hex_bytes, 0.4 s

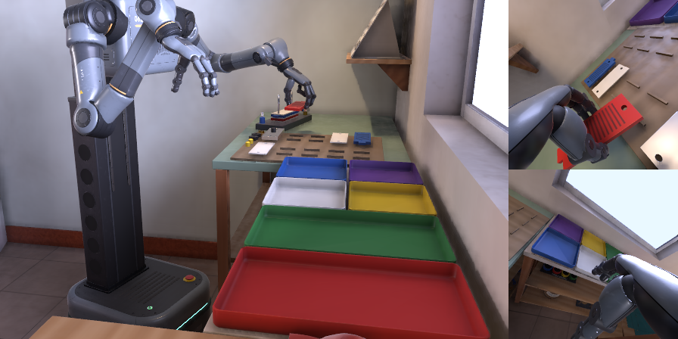R -153 157 1277, 0 100 0, 88 0 -47, 96, tips 17 -13 122, 29 106 123, 6 107 125, -18 107 121. L 162 281 1845, -3 100 1, -93 -3 36, 50, tips 17 -13 124, 27 -80 125, 6 -80 124, -13 -42 57. Base. Camera 1198, 0 28 96, 100 0 0

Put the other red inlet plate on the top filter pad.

80080080080080080000080080080080080080080080080080080080041B9E167B80C8198E4A0F800800800800800800800800800800800800800800800
